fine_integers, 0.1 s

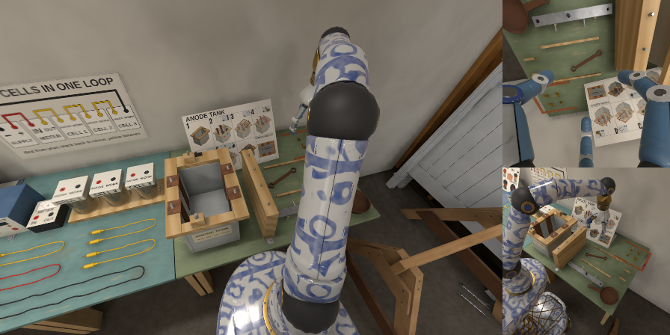R 514 -216 349, 5 7 -100, 62 78 9, 98, tips 0 -57 147, 49 28 147, -49 28 146. Base. Camera 16 128 772, 64 -19 -74, -29 -96 0
51398,-21588,34928,10300,29349,1259,9793,0,-5729,14650,4920,2840,14676,-4914,2849,14649,0,0,0

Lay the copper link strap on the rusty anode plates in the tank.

51022,-23150,34107,9677,29817,207,9832,0,-5809,14638,4944,2855,14676,-5006,2871,14598,10,-2,0
